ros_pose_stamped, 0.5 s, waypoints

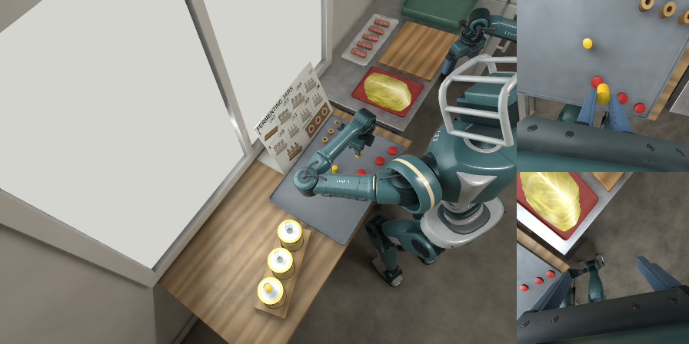R 379 -335 285, 0 0 -100, -17 -99 0, 110. L 335 160 169, 1 0 -100, 43 -90 1, 22. Base. Camera -214 710 1400, 49 -11 -87, -49 -86 -16
right_pose: {position: {x: 0.3788, y: -0.3349, z: 0.2854}, orientation: {x: -0.996, y: 0.085, z: -0.001, w: 0.002}}
right_gripper: {position: 0.1100}
left_pose: {position: {x: 0.3353, y: 0.1601, z: 0.1688}, orientation: {x: 0.975, y: 0.220, z: 0.003, w: 0.002}}
left_gripper: {position: 0.0221}
base: {forward: 0.0000, left: 0.0000, turn_left: 0.000}

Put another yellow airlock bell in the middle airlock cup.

right_pose: {position: {x: 0.3787, y: -0.3350, z: 0.2854}, orientation: {x: -0.996, y: 0.085, z: -0.001, w: 0.001}}
left_pose: {position: {x: 0.2871, y: 0.3460, z: 0.2253}, orientation: {x: 0.975, y: 0.220, z: 0.002, w: 0.000}}
left_gripper: {position: 0.0161}
